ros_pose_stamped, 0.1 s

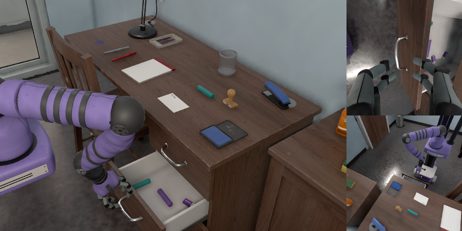R 353 -85 145, 41 -1 -91, 91 1 41, 37, tips 18 -27 147, 18 26 147, -18 27 146, -18 -26 147. Camera 0 -923 1159, 47 66 -58, 82 -57 1
pose: {position: {x: 0.3531, y: -0.0847, z: 0.1448}, orientation: {x: 0.689, y: 0.694, z: 0.142, w: 0.153}}
gripper: {position: 0.0371}
thumb: {thumb_x: 0.0185, thumb_y: -0.0266, thumb_z: 0.1467}
index: {index_x: 0.0184, index_y: 0.0265, index_z: 0.1465}
middle: {middle_x: -0.0184, middle_y: 0.0268, middle_z: 0.1465}
ring: {ring_x: -0.0184, ring_y: -0.0262, ring_z: 0.1470}

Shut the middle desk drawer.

pose: {position: {x: 0.3213, y: -0.0853, z: 0.1027}, orientation: {x: 0.687, y: 0.691, z: 0.153, w: 0.165}}
gripper: {position: 0.0372}
thumb: {thumb_x: 0.0185, thumb_y: -0.0263, thumb_z: 0.1465}
index: {index_x: 0.0184, index_y: 0.0264, index_z: 0.1464}
middle: {middle_x: -0.0184, middle_y: 0.0277, middle_z: 0.1464}
ring: {ring_x: -0.0184, ring_y: -0.0261, ring_z: 0.1470}
